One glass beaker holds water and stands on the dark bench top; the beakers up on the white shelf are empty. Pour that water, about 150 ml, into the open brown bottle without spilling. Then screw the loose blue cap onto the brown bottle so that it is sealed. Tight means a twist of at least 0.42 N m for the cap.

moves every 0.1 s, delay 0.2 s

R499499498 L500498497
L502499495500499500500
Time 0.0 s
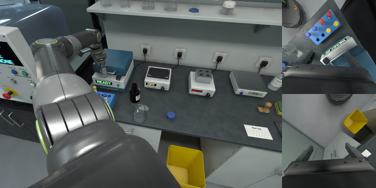C546 R652633257500600500446500584110e600605212 L438634422500600500446500584110e422563352

L506500492499498500500
L514501483497496500500
L524503473495492500500
R500500498 L532504465494489500500
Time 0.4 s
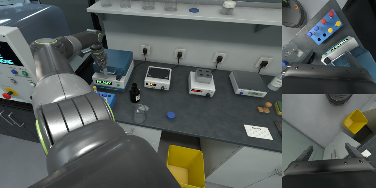C546 R652633257500600500446500584110e600605212 L440634421500600498444501583110e422563352

L538504460493488500500
L541504458493487501500
L543505458492486502500
L543507460493485502500
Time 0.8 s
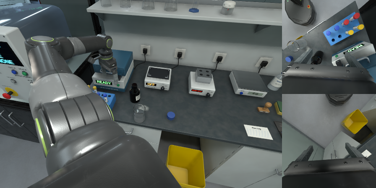C546 R652633257500600500446500584110e600605212 L455637406500599489431508572110e419560350

L544509462493484503500
L543512466494483505500
L544516469496481506500
L542519474497480507500
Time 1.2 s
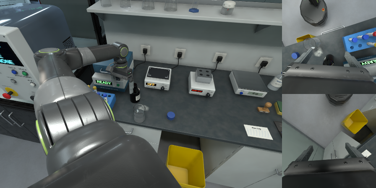C546 R652633257500600500446500584110e600605213 L474641389499598479416511553110e422570350

L538520480498480507500
L529517486500484506500
L516510492500490504500
L506504496500495502500
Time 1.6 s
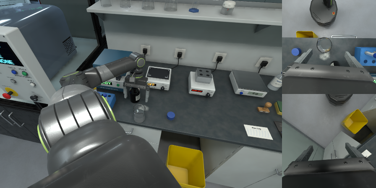C546 R652633257500600500446500584110e599605212 L492649380496597474403503526110e434593349

L501501498501498500500
hold
hold
hold
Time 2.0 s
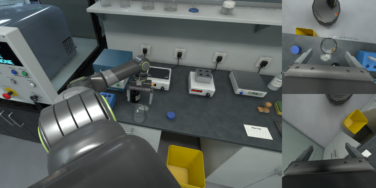C546 R652633257500600500446500584110e599605212 L495652379495597475402500519110e439599348

hold
hold
L498498497
hold
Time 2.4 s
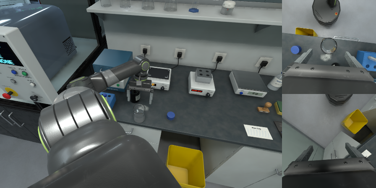C546 R652633257500600500446500584110e599605212 L495652379495597475402500519110e439599348

hold
hold
L500503498
L500508496
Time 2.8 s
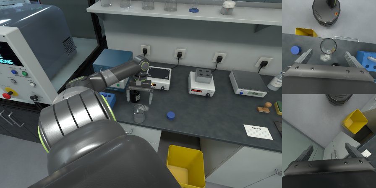C546 R652633257500600500446500584110e599605213 L495651378495597475402500519110e438599348

L499518492
L498527490
L497531489
L498531489500500500500
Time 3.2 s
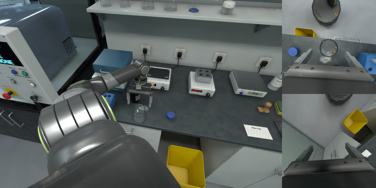C546 R652633257500600500446500584110e599605212 L494658376495597475402500519110e438602346

L498527490
L499520492
L499512495
L499505497
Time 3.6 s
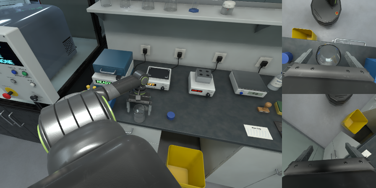C546 R652633257500600500446500584110e599605213 L494670373495597474402500519110e440610340

L499501498
hold
L500499499500500500460
L500499499500500500460
L500499499500500500460
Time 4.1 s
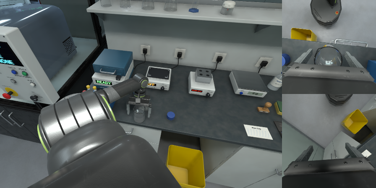C546 R652633257500600500446500584110e599605213 L493673372495597474402500519110e440612338

L500499499500500500460
L499498498500500500460
L499498498501500500460
L499499499501500500460
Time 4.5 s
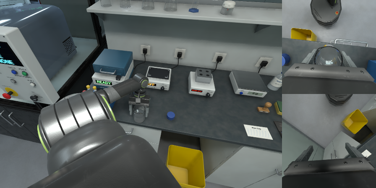C546 R652633257500600500446500584110e599605213 L494674372495596474402500519074e441612338

L500499499500500500490
L500498499500500500490
L500493499500500500490
L500487499
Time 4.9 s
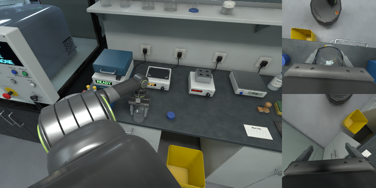C546 R652633257500600500446500584110e599605213 L493673372495597474402500519068e441612338

L499483498
L499484498
L499489498
hold
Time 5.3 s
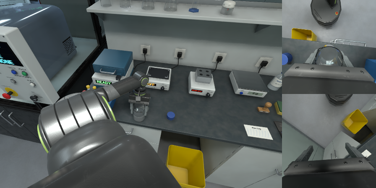C546 R652633257500600500446500584110e599605212 L493669372495596474402500519068e439610339

hold
L500499499
L500498500
L501496503502501500500
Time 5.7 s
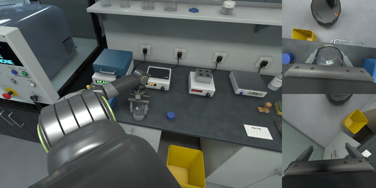C546 R652633257500600500446500584110e599605212 L493667372495596474402500519068e438608340

L502494508503503501500
L507491518505505502500
L514489527508508503500
L524487531509509504500
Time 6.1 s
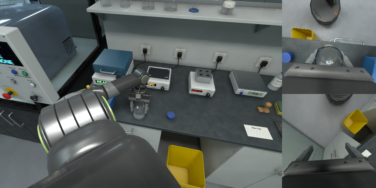C546 R652633257500600500446500584110e599605212 L494666374494597476402499521068e440608341

L531486530509510504500
L536485528510510504500
L538485526510509503500
L535485527510509503500
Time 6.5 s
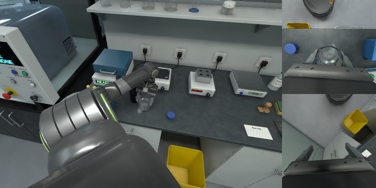C546 R652633257500600500446500584110e599605212 L504662387486598489406491533068e455610345

L529485530510510504500
L515485533510510504500
L500485536509509504500
L481486535509508503500
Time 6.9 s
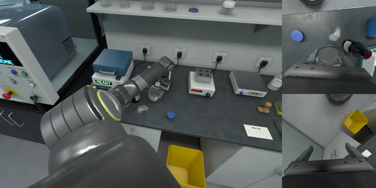C546 R651633257500600500446500584110e599605212 L518656400480598505412480544068e474609347

L469488532508507502500
L460490528506506502500
L458491526505505502500
L457492523504504502500
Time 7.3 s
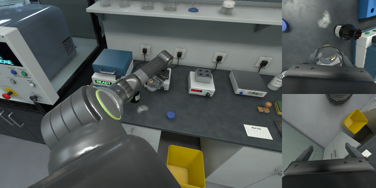C546 R651633257500600500446500584110e598605212 L513651415478595520419470551068e473605351

L458493521504503502500
L461493519504503501500
L465494515503503501500
L475494510
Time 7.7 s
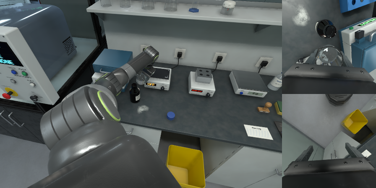C546 R651633256500600500446500584110e599605212 L495649427476593527424465554068e461599354

L486496505
L494497501501500500500
hold
hold
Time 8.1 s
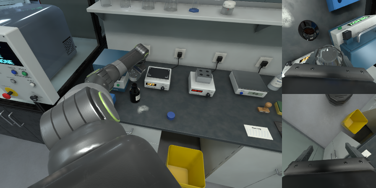C546 R652633257500600500446500584110e600605212 L484648432476593530425463556068e455595355

hold
hold
hold
L499497497
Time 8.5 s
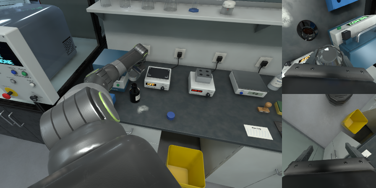C546 R652633257500600500446500584110e599605212 L483648433476592530425463555068e454595355

hold
hold
hold
L499498497502500500500
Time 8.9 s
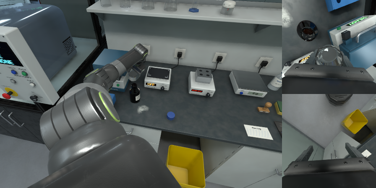C546 R652633256500600500446500584110e599605212 L483647432476592530425463555068e454595355

L499498496504500501500
L498497494508500501500
L499497493511500501500
L498497493513500502500
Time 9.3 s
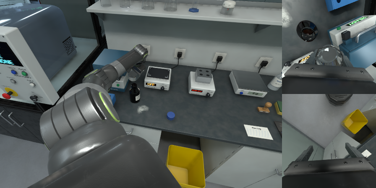C546 R652633256500600500446500584110e599605212 L483647432476591533426461554068e452596354

L499498493513500502500
L500497493513500502500
L501497495512500501500
L500497496509500501500
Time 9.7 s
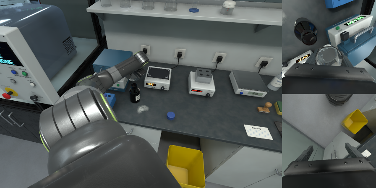C546 R652633257500600500446500584110e599605212 L483647430474583549427450546068e446600350

L499497497506500501500
L499497498505500501500
L500497498505500501500
L500497498504500501500
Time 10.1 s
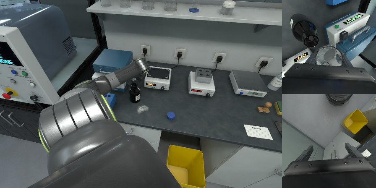C546 R652633257500600500446500584110e599605212 L483647429472575560428443539068e443603346

L500497498504500500500
L499497498505500500500
L499497498505500501500
L500497498504500501500
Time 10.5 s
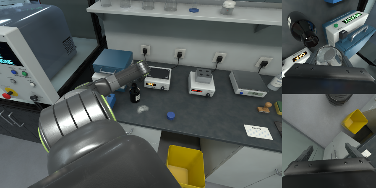C546 R652633257500600500446500584110e599605212 L483646429472571564428440535068e442605345

L500496498504500500500
L500496497504500500500
L499497497504500501500
L499497498504500501500
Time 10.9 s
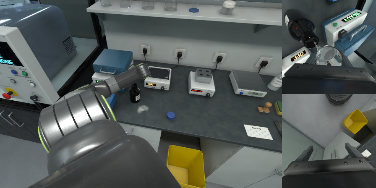C546 R652633257500600500446500584110e599605212 L483646429471567569429437531068e442606344

L499496498505500501500
L500496498505500500500
L500497498504500500500
L500496498504500501500
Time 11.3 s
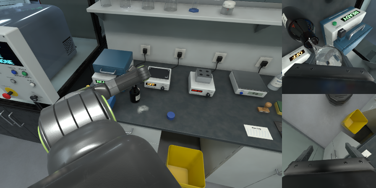C546 R652633257500600500446500584110e599605212 L483645429470562573430434527068e442608342

L500496497504500501500
L500496497505500500500
L499496498505500500500
L499496498504500501500
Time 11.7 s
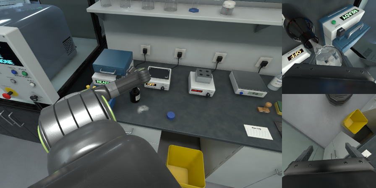C546 R652633257500600500446500584110e599605212 L483644428470557576430433523068e441609341

L499496498504500501500
L500497498504500501500
L500497497504500500500
L500496497505500500500
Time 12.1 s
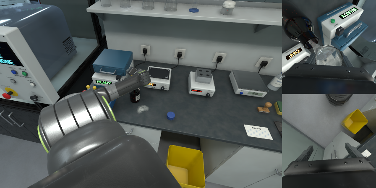C546 R652633257500600500446500584110e599605212 L483643428470552580431431519068e441611339

L499496498505500501500
L499496498504500501500
L500496498504500500500
L500496497504500500500
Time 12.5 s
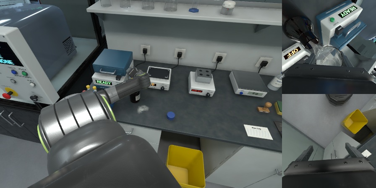C546 R652633257500600500446500584110e599605212 L483643428469547583431429514068e441612338

L500497497504500501500
L500497497505500501500
L499496498505500501500
L499496498504500501500
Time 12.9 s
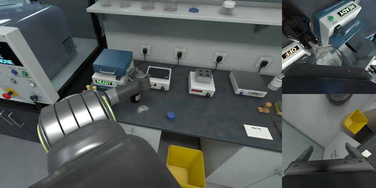C546 R652633257500600500446500584110e599605212 L483642428469542585432428511068e441614336

L499497497504500500500
L500497497504500500500
L500497497504500501500
L500496497505500501500
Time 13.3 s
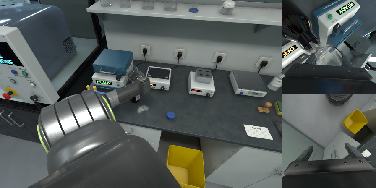C546 R652633257500600500446500584110e599605212 L483641427469536588432427506068e442615334

L500496497505500500500
L500497497504500500500
L499497498504500501500
L499497498504500501500
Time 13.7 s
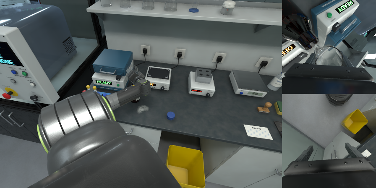C546 R652633257500600500446500584110e599605212 L483640427468530590433426501068e442617333

L500496497504500500500
L500496497504500500500
L500496497505500501500
L500497496505500501500
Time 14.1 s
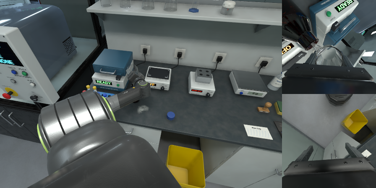C546 R652633257500600500446500584110e599605212 L483640427468525591433426497068e442618331

L500497496505500500500
L500496497505500501500
L500495496506500501500
L500495495507500501500
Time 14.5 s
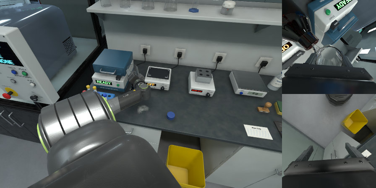C546 R652633257500600500446500584110e599605213 L483639426468518593434425492068e443620329

L499495495508500501500
L499495495509500501500
L500495495508500501500
L500496495508500501500
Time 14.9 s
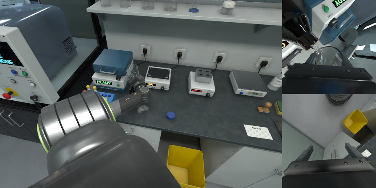C546 R652633257500600500446500584110e599605213 L483637425468508594435426484068e444622327

L500496495508500501500
L501496495506500501500
L500496496505500501500
hold
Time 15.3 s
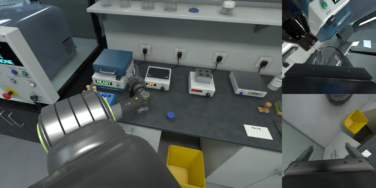C546 R652633257500600500446500584110e599605213 L483636423468496595436427475068e446625324

hold
hold
L500498498
hold
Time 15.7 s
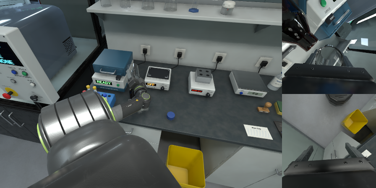C546 R652633257500600500446500584110e599605213 L484636423468492594437428472068e446625324

hold
hold
hold
hold
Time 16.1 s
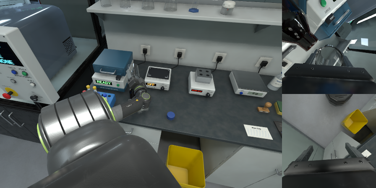C546 R652633257500600500446500584110e599605213 L484636422468492594437428472068e446625324

hold
hold
L499499499499500500500
L499500500497500499500
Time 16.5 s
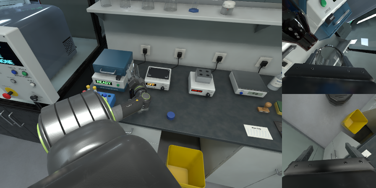C546 R652633257500600500446500584110e599605213 L484636422468492594437428472068e446625324

L499501502493500499500
L499503504489500499500
L498505505485500498500
L498506506481500497500
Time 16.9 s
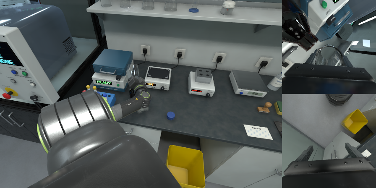C546 R652633257500600500446500584110e599605213 L484636423468498595436427477068e445624325

L499508506477500497500
L499509506475500496500
L499510505474500496500
L499510503473500496500
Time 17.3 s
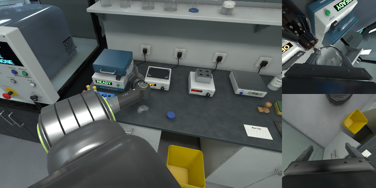C546 R652633257500600500446500584110e599605213 L483640426468526591434425498068e442618331

L499509502473500496500
L500507501473500496500
L500505502473500496500
L500503502473500496500
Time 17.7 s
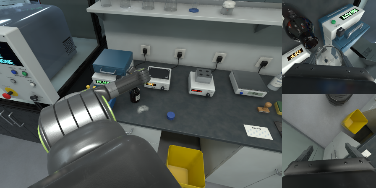C546 R652633257500600500446500584110e599605212 L483645429470561573430434527068e441608342

L505502500475499496500
L513501497478499496500
L527501489485498497500
L540502481491497498500
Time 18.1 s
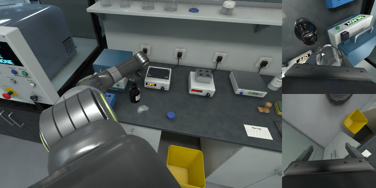C546 R652633257500600500446500584110e599605212 L484647430474587543426454549068e448599351

L548504475494496498500
L550504471495495498500
L549506467495495498500
L544508463494494497500
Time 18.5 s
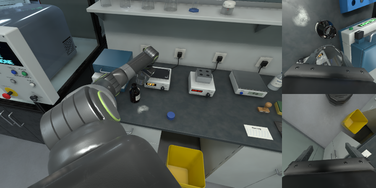C546 R652633256500600500446500584110e599605212 L499649424477594525423466554068e464601353

L530510458492491496500
L514512455491490496500
L490514455489489495500
L470514458488488495500
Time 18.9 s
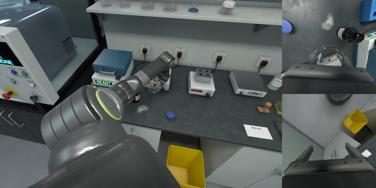C546 R651633257500600500446500584110e598605212 L517653408479597514416474548068e476607349

L457514462489488495500
L454514463489489495500
L458515461489488495500
L467515461489488496500
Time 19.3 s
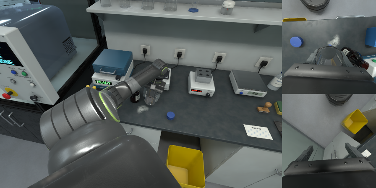C546 R651633257500600500446500584110e599605212 L508660390485599495408487536068e460611345

L478517467490491497500
L488518476493494497500
L495515486497496498500
L498511494499498500500
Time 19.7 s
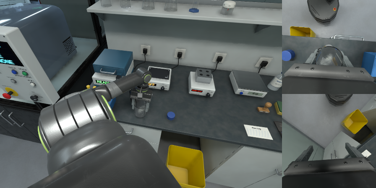C546 R652633257500600500446500584110e600605213 L495667375493597478402498522068e442609341

L499506498
L499503499500500500537
hold
hold
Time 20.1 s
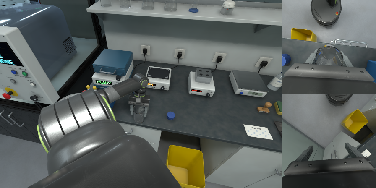C546 R652633257500600500446500584110e599605213 L493673371495596474402500518068e440612338

hold
hold
hold
hold
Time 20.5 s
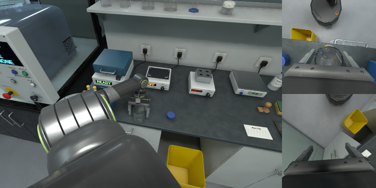C546 R652633257500600500446500584110e599605213 L493673372495596474402500518099e440612338

hold
hold
L500494499
L500489501
